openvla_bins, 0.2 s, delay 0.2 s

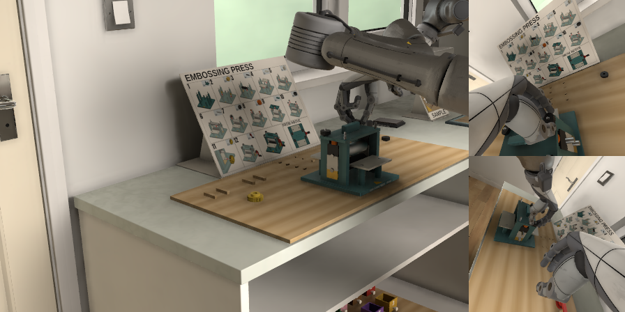R 468 -181 1664, 3 96 28, -97 10 -23, 28, tips 15 29 134, 26 73 135, 7 73 135, -11 43 71. L 313 -95 1556, 3 96 29, 90 10 -43, 16, tips 16 -35 133, 26 -66 135, 7 -68 135, -11 -44 70. Base. Camera 1281, -3 -96 -29

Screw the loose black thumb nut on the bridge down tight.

128 128 128 128 128 128 70 128 128 128 128 128 128 128 128 128 128 128 128 128 128 128 130 202 150 1 128 124 126 127 130 128 127 130 127 128 128 127 128 128 128
